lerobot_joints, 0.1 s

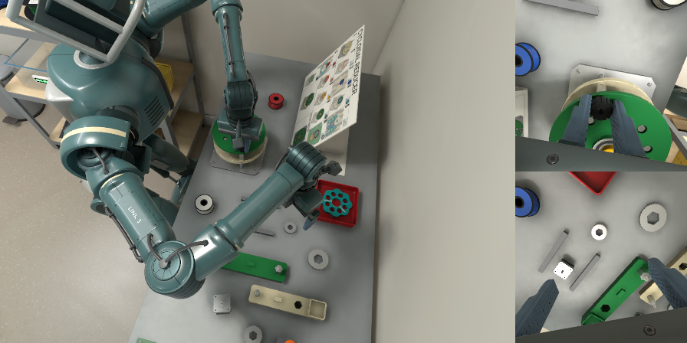R joints 102 60 -89 98 -83 101 6, 462 -319 181, 0 0 -100, 54 -84 0, 106. L joints 124 -6 -115 95 125 -63 155, 350 -94 130, 1 0 -100, -94 34 -1, 24. Torso joints 372. Base. Camera 330 -622 883, 7 50 -86, 100 -8 3
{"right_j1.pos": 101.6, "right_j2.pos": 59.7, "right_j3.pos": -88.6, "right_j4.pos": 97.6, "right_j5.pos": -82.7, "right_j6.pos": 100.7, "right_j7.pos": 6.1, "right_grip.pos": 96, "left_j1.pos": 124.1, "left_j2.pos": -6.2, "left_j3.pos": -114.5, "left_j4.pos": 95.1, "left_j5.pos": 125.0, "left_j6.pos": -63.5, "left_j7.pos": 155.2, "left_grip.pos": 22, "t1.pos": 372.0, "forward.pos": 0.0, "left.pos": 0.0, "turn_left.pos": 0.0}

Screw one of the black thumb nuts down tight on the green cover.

{"right_j1.pos": 101.4, "right_j2.pos": 59.8, "right_j3.pos": -88.7, "right_j4.pos": 97.7, "right_j5.pos": -82.8, "right_j6.pos": 100.5, "right_j7.pos": 6.1, "right_grip.pos": 96, "left_j1.pos": 120.3, "left_j2.pos": -4.7, "left_j3.pos": -111.6, "left_j4.pos": 95.0, "left_j5.pos": 120.9, "left_j6.pos": -66.4, "left_j7.pos": 132.3, "left_grip.pos": 16, "t1.pos": 373.5, "forward.pos": -0.2, "left.pos": -0.1, "turn_left.pos": 0.0}
